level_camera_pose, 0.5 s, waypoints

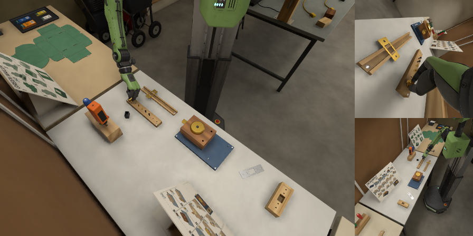R -246 766 623, -30 90 -32, 73 0 -68, 0, tips 15 37 124, 17 55 126, 6 44 66, -10 41 58. Base. Camera 806, 0 84 54, 100 -1 0
R439691406470590468573500432000t500500500i500500500m500500500r500500500 B500500500

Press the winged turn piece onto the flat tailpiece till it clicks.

R438688406t501510497i501490496m500501497r500501498
